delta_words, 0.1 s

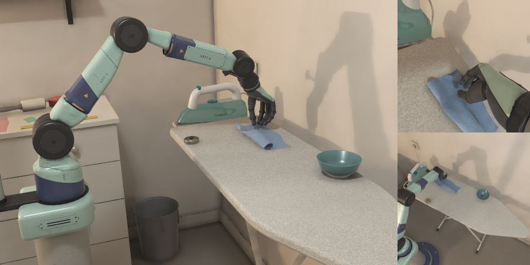R 183 504 1589, -11 99 -8, 79 14 59, 11, tips 15 34 125, 21 62 126, 4 59 125, -13 60 122, -28 62 109. Camera 1418, -2 32 95, 100 5 0

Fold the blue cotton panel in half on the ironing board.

R right 5 up 22 near 43 cw 7 close 1t500500500i500498499m500500500r500500500l500500500
